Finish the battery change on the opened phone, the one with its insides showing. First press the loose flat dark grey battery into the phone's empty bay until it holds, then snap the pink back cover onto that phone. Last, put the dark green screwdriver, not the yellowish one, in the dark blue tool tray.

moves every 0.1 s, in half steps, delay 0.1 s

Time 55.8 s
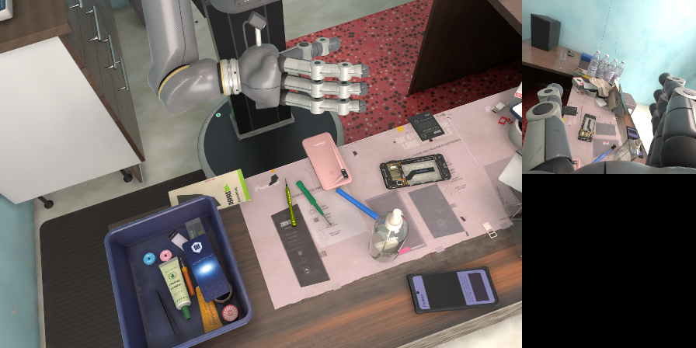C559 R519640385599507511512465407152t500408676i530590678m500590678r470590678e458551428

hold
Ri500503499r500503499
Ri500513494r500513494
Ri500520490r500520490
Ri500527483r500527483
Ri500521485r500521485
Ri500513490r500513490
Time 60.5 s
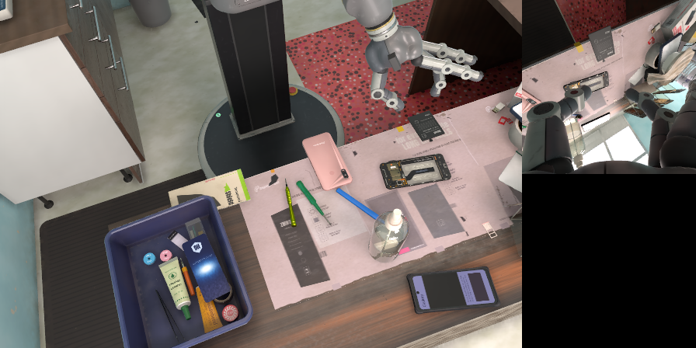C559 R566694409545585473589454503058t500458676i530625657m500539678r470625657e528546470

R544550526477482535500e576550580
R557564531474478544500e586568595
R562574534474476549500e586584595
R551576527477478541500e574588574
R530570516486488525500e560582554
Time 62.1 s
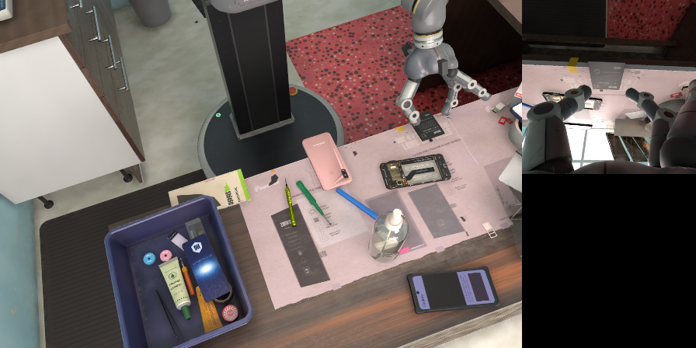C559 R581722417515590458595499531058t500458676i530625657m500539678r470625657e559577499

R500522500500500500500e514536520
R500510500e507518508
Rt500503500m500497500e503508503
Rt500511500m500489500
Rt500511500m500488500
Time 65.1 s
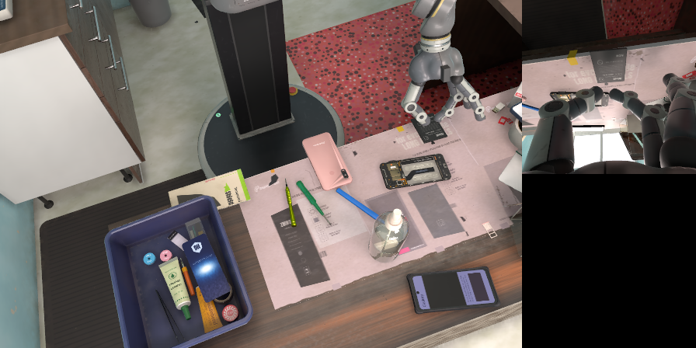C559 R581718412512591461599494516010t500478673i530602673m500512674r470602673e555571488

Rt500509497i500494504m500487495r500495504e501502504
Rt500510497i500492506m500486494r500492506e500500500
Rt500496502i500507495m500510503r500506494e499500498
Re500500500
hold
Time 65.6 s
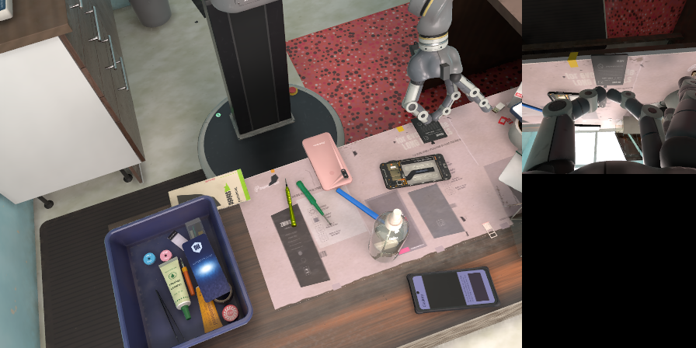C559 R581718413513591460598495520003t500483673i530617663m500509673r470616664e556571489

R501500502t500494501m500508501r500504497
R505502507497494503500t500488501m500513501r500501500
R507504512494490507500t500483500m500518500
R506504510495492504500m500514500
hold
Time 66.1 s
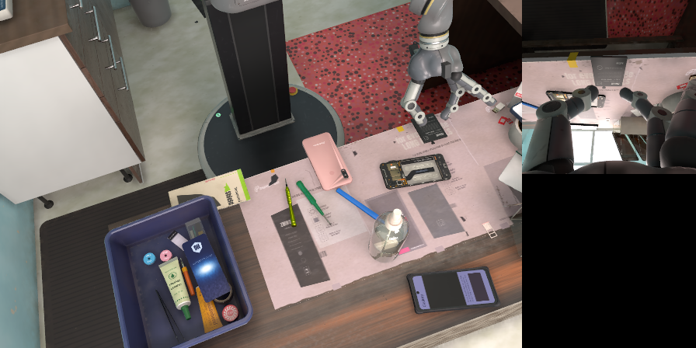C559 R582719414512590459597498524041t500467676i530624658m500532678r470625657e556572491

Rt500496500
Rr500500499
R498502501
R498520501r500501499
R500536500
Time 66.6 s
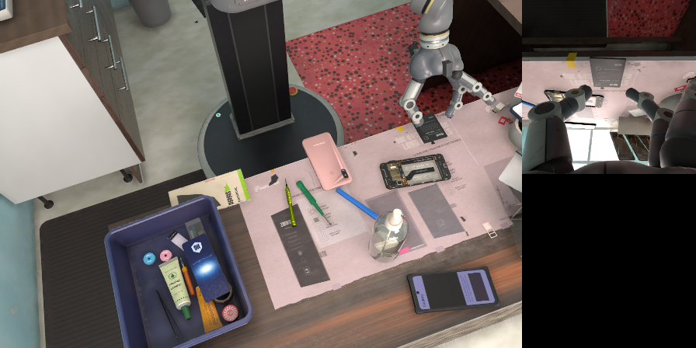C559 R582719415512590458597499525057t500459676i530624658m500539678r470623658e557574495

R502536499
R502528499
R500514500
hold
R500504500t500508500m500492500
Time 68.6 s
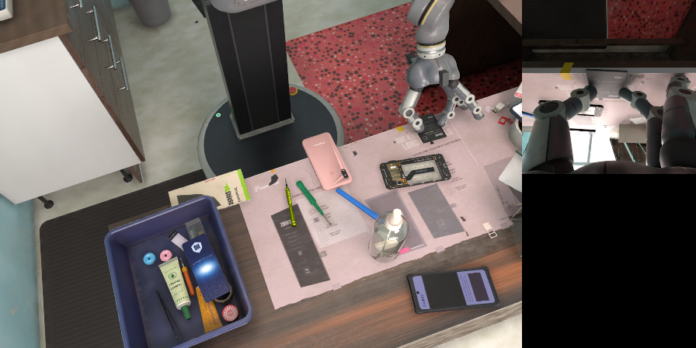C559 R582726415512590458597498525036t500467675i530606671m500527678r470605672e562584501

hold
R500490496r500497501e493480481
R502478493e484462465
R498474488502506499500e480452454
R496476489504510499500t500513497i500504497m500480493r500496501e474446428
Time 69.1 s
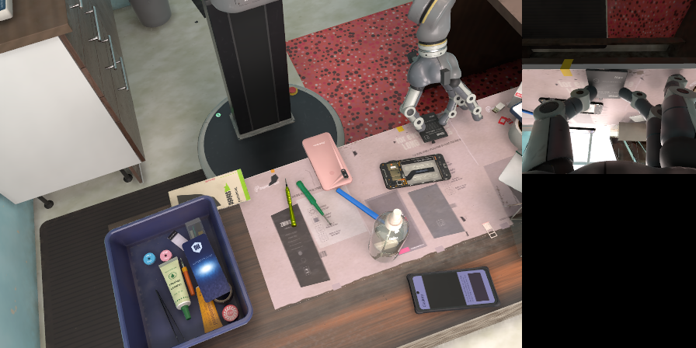C559 R583724414513590458597498525036t500467675i530603673m500527678r470598675e561580497

R498478488506512498500t500507498m500489496r500496502e460436398
R500476483505512496500t500509498m500487496
R499474481505514496500i500506496r500499500
R495482481509526495500t500508498m500489496e443460381
R491488471514538492500t500509498m500487496e448478394
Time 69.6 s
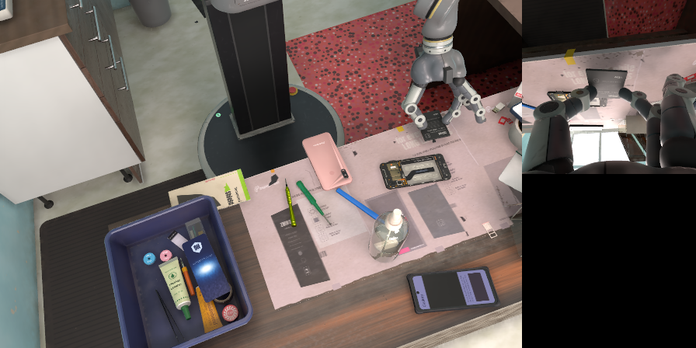C559 R582718411510591460599495514036t500467676i530601674m500527678r470594677e550566473

R488496470516546492500t500511497m500484494r500501500e451490403
R487496466517554489500t500513496m500481493e451498407
R487494460517560489500t500515495m500478491e454502415
R483494457516564492500t500517495m500475490e452508416
R484494459515564494500t500519494m500473489e449514415
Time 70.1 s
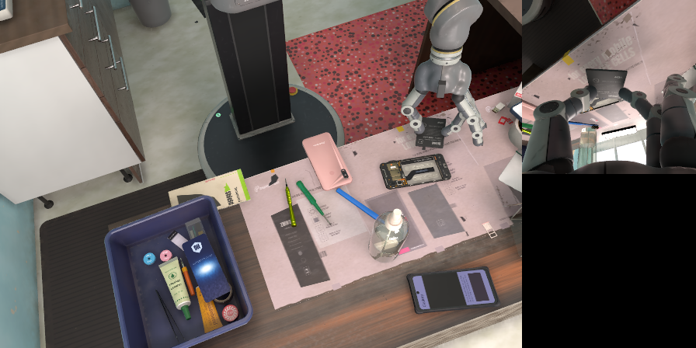C559 R579716402502595470594488467036t500467676i530602674m500527678r470595676e537563448

R486494458514564497500e449520419
R484494459512564498500e452526426
R484494459510564498500e454530432
R484494459509564501500e458534437
R486496458507564502500e465538443
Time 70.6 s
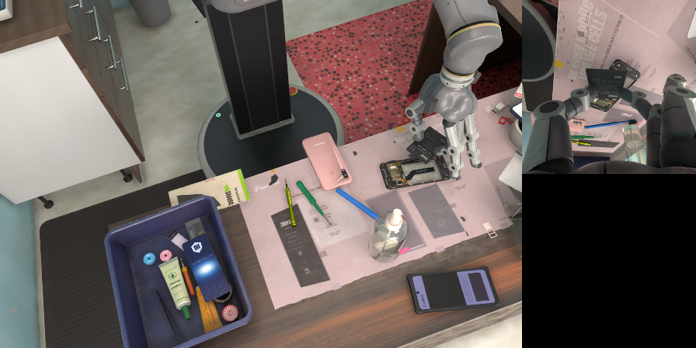C559 R574714391491598484556492417036t500467676i530602674m500527678r470594676e524569427

R487502462505556502500e470540450
R490514474503540503500e480540460
R494522485501524504500e491536471
R498514494501510502500
R499504498t500518494
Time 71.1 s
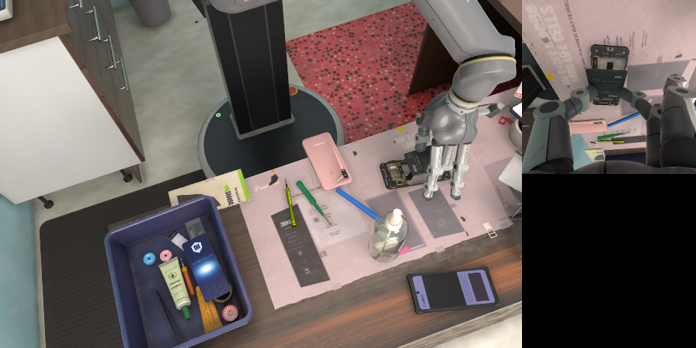C559 R571716383483598494514497401036t500467676i530602674m500527678r470594676e518579415

Rt500512497m500482494r500499500
Rt500508498i500505497m500489496
R500504500
R501516497r500501500e495518487
R500526496i500504497e490526480
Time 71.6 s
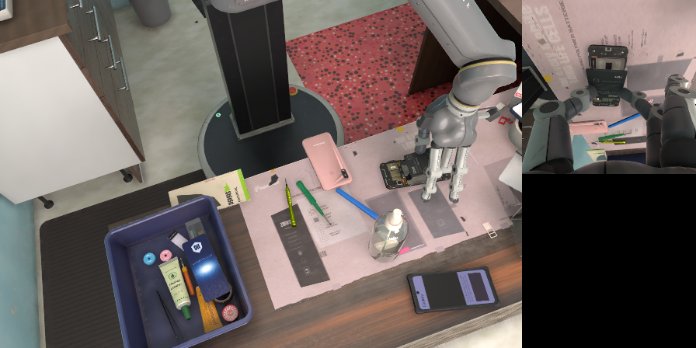C559 R571717382483598495513497401036t500467676i530604673m500527678r470593677e518580414

R499524496e494522485
R500516500
R499508503
hold
R496500500
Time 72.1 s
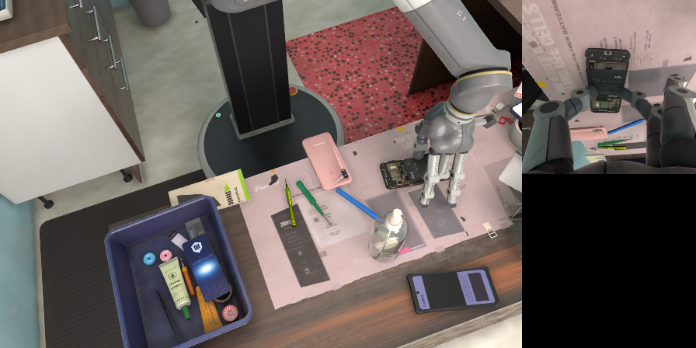C559 R571722382483598495513497401036t500467676i530602674m500527678r470594677e517585411

R494500502
R493500503
R494500502
hold
R500502500
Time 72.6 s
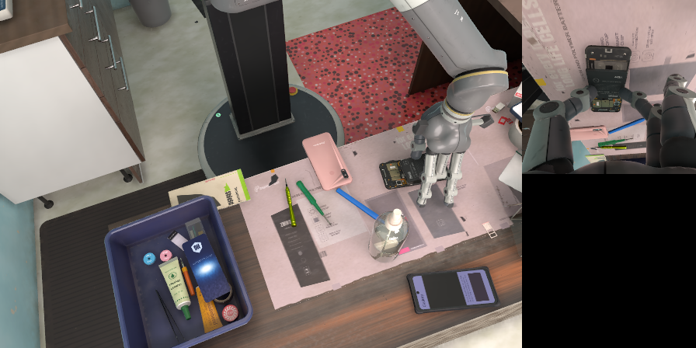C559 R570723382483598494513497401036t500467676i530602674m500527678r470594677e516584411

R500506500502500499500
R500508500
R502510499503500501500
R502508499503500501500
hold
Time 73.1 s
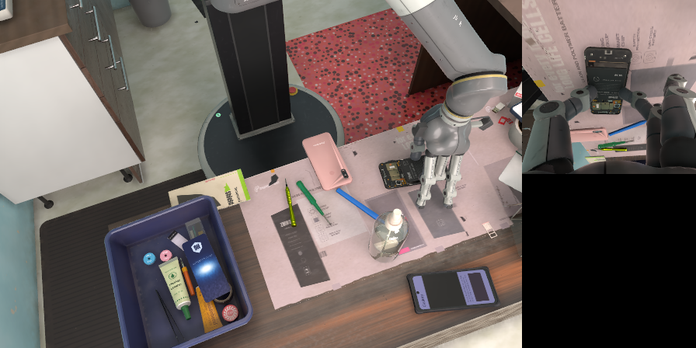C559 R570724382483598496513498401036t500467676i530602674m500527678r470594677e516586410

hold
Ri500503498
R500500500t500506498m500491497r500505498
Rt500502499i500514491m500498499r500517491
Rt500497500i500521485m500505500r500522486
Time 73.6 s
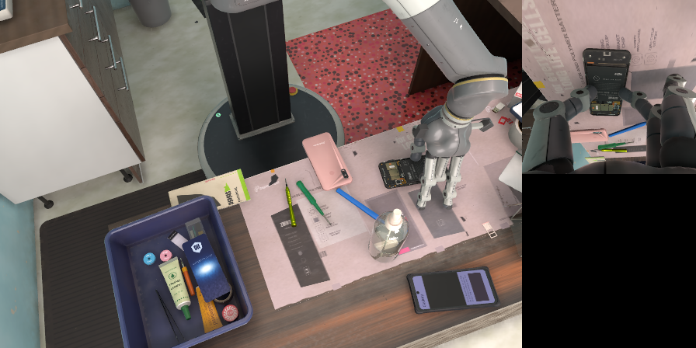C559 R570725382483598496513499401037t500467675i530602674m500527678r470598675e516587410

Rm500507501r500519488
Rt500496501i500509492m500507501r500515489
Ri500505495r500509492
R501496502502498499500i500505496m500501500
R503490501t500501500m500498500
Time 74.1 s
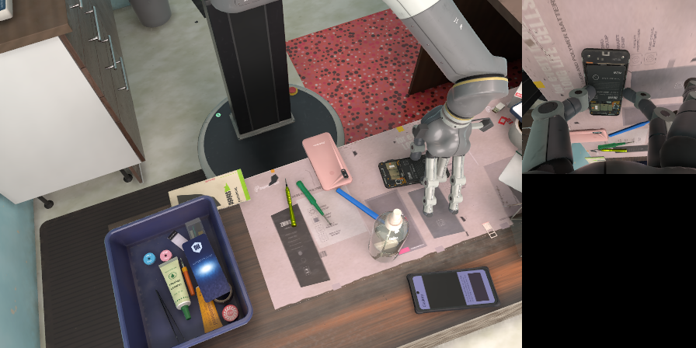C559 R570725382483598497513499401046t500465676i530621660m500534678r470623658e516587410

R503490501503500501500t500510500m500489500
R503496501t500505499i500499501m500493499r500500501
R503504501t500501500i500499500m500499500r500501500
Rt500505500i500500499m500496500
R500504500t500504500i500501499
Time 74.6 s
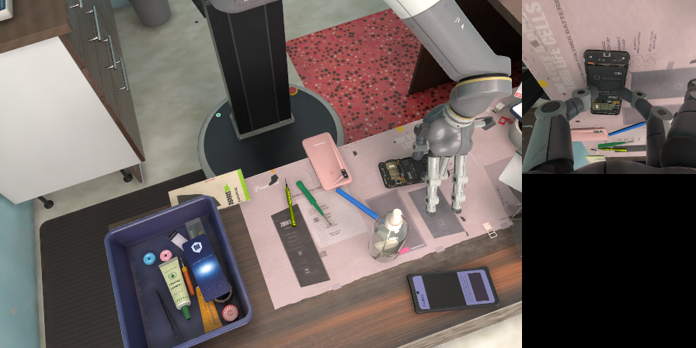C559 R571724383483598498514500401035t500469676i530623658m500528678r470625656e516587410

R500506500t500505500m500495500
R500508500t500507498i500499501m500490497r500499501
R500508500t500501500i500500501m500499500r500500499
R498510501t500502499i500499501m500496499r500499500
R500510500t500505499i500495505m500493498r500497503
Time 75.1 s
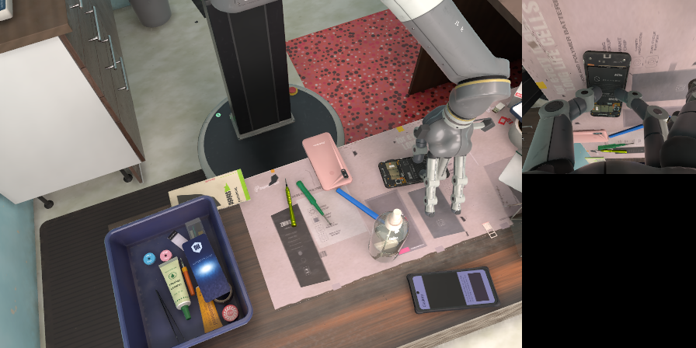C559 R571725383483598498514500401020t500476675i530624657m500519677r470623659e516588409

R499512498t500507499i500493506m500490497r500495504
Rt500499502i500501499m500505502r500505496
Rt500497502i500504496m500509503
R500502500500500500500t500495503r500506495
Rm500505501
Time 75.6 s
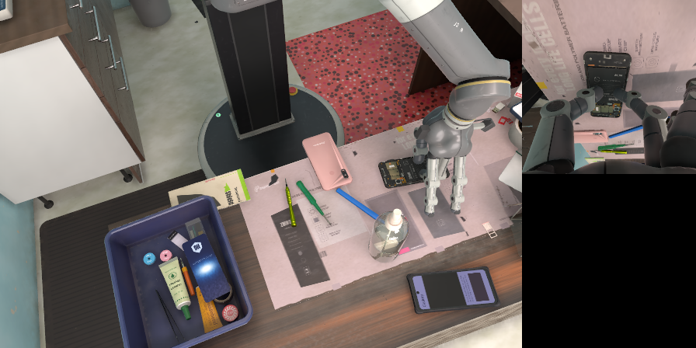C559 R571725383483599499514501401017t500478675i530623658m500519677r470623658e516589409

Rt500495502m500504501
Rm500504501
R500504500
R500492500
R499466503t500495502e483482500
R486446503497488499500t500492500m500507500e458464497
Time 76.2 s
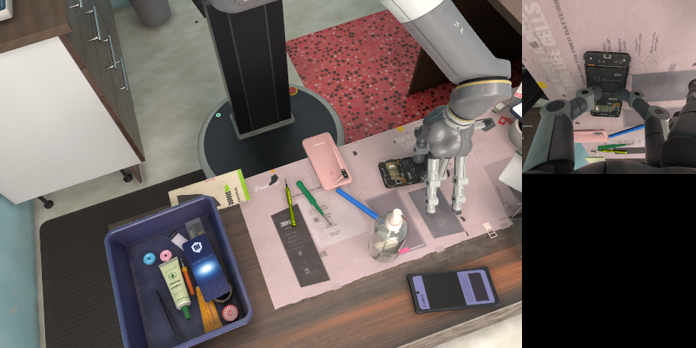C559 R571725383483598499514501401026t500474676i530624657m500524678r470625657e516588409

R459446510496464495500t500486499m500514500
R439462513495446493500t500480499m500521500
R432482518493438494500t500484499
R429494517492436497500
R429496517491436499500
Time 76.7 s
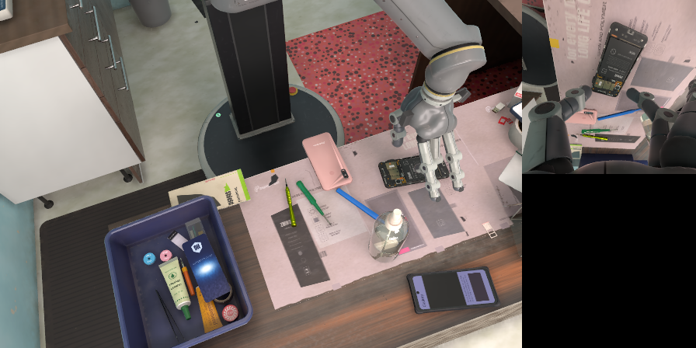C559 R560714386489599489548496413064t500456676i530624657m500543679r470625657e500575410

R429496517489436500500
R429496517488436502500
R427496518486436503500
R429496517485438506500
R429498517484438508500e454478514
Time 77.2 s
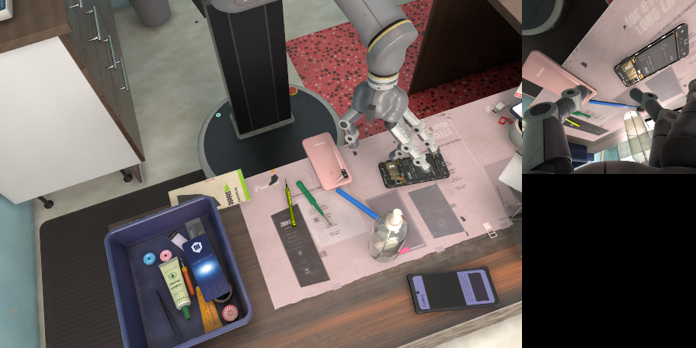C559 R540712390500597475590489459071t500452676i530624657m500546678r470625657e485564414

R429498517482438509500e445486508
R429500517480440510500e441494504
R431504516479444512500e441506497
R447516512481454512500e449524484
R471536507490472506500
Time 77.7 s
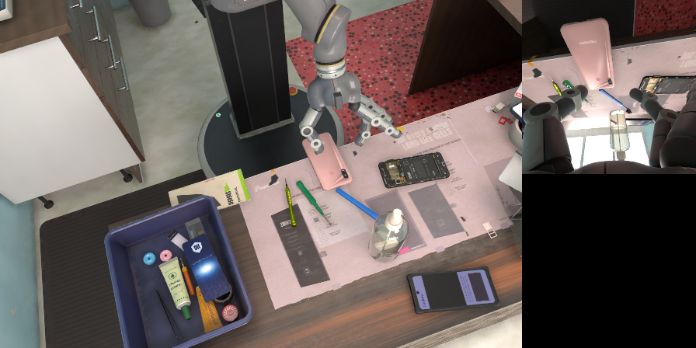C559 R521712395510592461598496517072t500451676i530624657m500546678r470625657e470560416

R488542502494488502500
R496524500
hold
hold
hold
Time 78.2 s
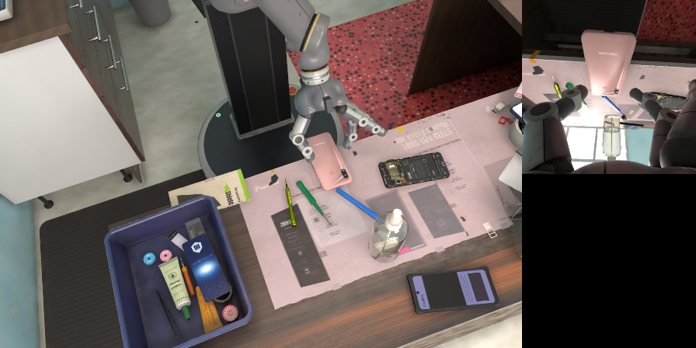C559 R517719395513590458595500531072t500451676i530624657m500546678r470625657e465569410

R500520500
R498536501
R497538499e495546472
R498530501e494536479
R499516503e496520489
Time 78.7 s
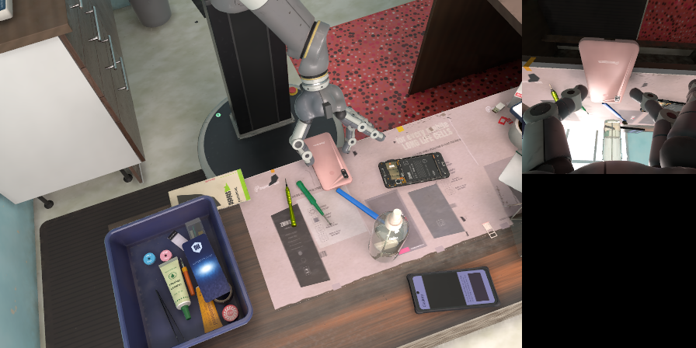C559 R516725395513590458595500531072t500451676i530624657m500546678r470625657e465575406

Re499506496
hold
Rm500496500
Rm500488500
Rm500488500
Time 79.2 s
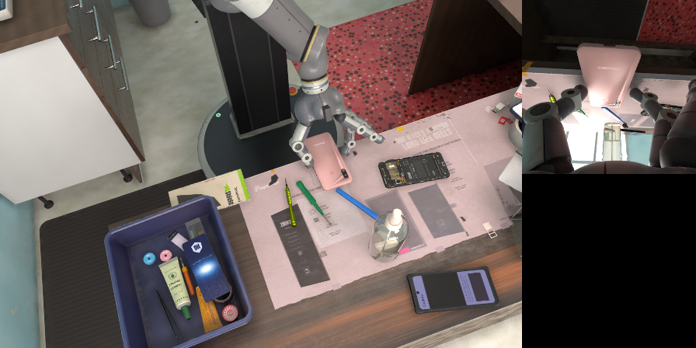C559 R516727396513590458595500531071t500451676i530624657m500546678r470625657e464578404

Rm500488500
Rt500504500i500499501m500498499
Rt500507499i500496504m500495498r500497502
Ri500494505r500495504
Rt500507500i500492506m500493499r500495504
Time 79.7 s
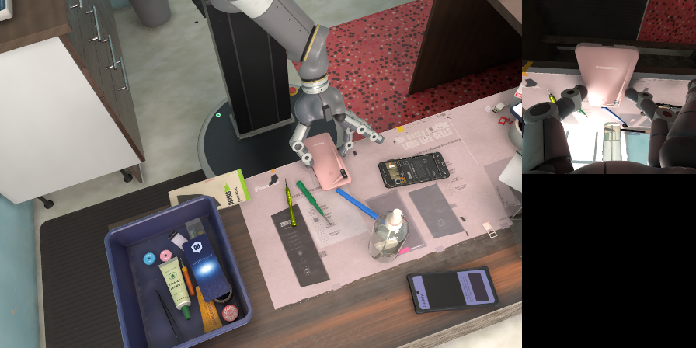C559 R516727396513590458595500531063t500452676i530623658m500538678r470624658e464578405

Rt500507500i500493505m500492499r500492506
Rt500507500i500493505m500491499r500492506
Rt500508499i500494504m500490498r500492506
Rt500507499i500493505m500490498r500492505
Rt500508499i500493504m500489498r500492505
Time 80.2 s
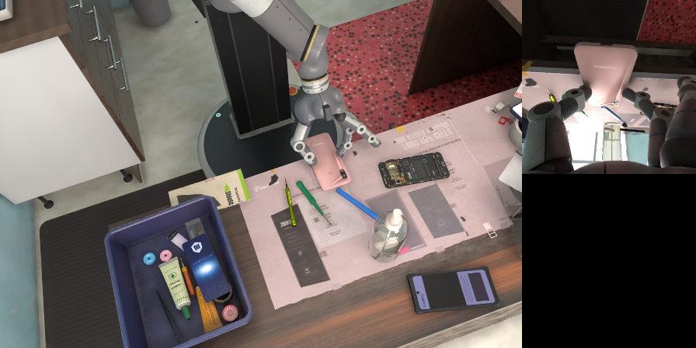C559 R516726396513590458595500531051t500459675i530612666m500533677r470613666e464578405

Ri500493504m500488498r500493504
Rt500509499i500493504m500487497r500493504
R499502498t500510498i500494503m500485496r500493504
R500490496i500494504r500494503
R503474490500504500500i500493504r500495503
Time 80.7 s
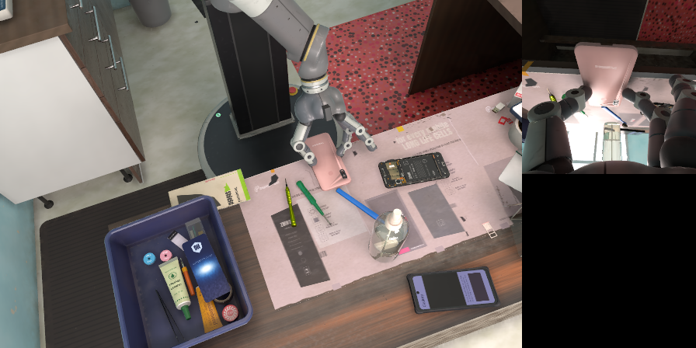C559 R516726396513590458595500531050t500459676i530603672m500533677r470602673e464577405

R518458485506514498500e518448529
R534450482510528494500i500496502r500497501e530440538
R549462483515544490500e548454531
R561482485519556488500e560476515
R566490483519564488500e562492506
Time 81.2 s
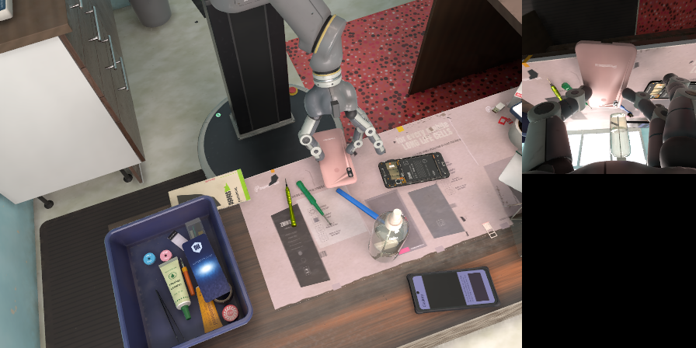C559 R523717392509592462599494510050t500459676i530596676m500533677r470595676e471566412

R565492485517564489500e560498505
R564490488516564492500e554504500
R564490488515566494500e548514496
R565492485513566495500
R563494486511564496500
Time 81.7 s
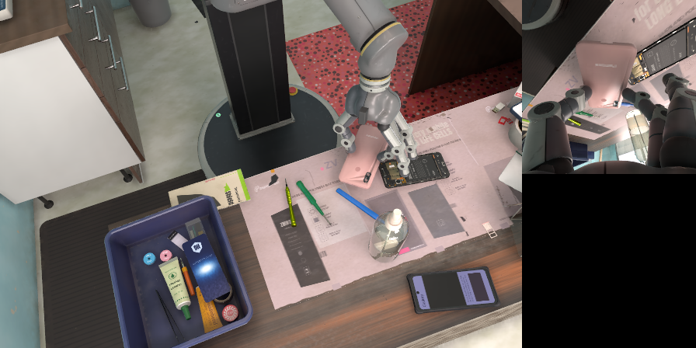C559 R539714389499596473588488455050t500459676i530595676m500533677r470595676e486566412

R564492488510564498500
R562492489509566501500
R561494487507564502500
R558498488505560502500
R544510491503544501500
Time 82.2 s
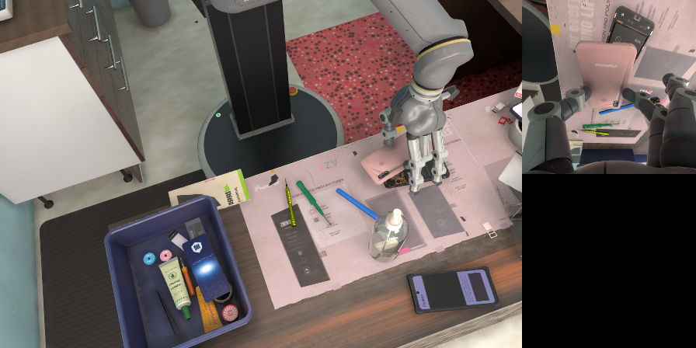C559 R558712385487598488538494408050t500459676i530595676m500533677r470595676e500573411

R528520494501526502500
R512516498501514502500
hold
hold
R497498499497498499500
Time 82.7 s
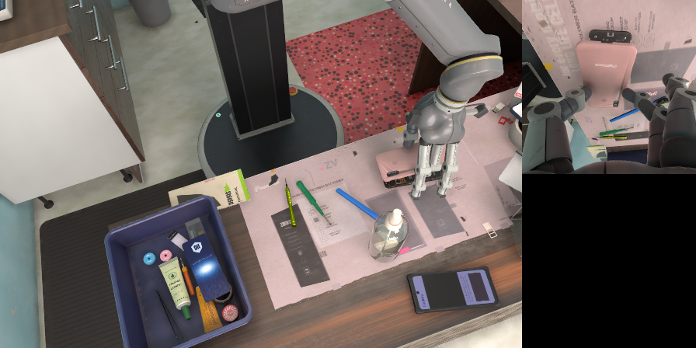C559 R565715383483598494514496401050t500459676i530595676m500533677r470595676e508579410

hold
R500500500500500500500
hold
hold
R503518497
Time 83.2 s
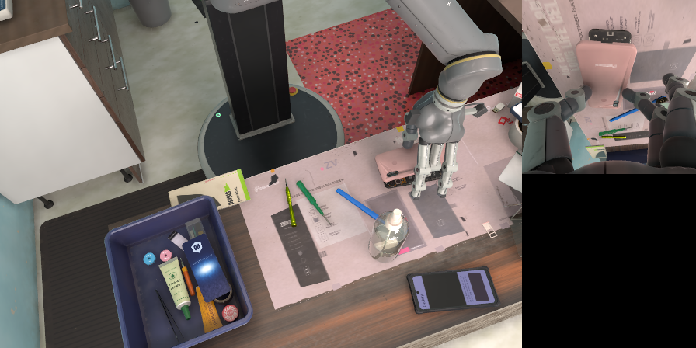C559 R565715383483598493515495401050t500459676i530595676m500533677r470595676e508579410

R506534493
R505534496
R502522499
R503514501
R504514500
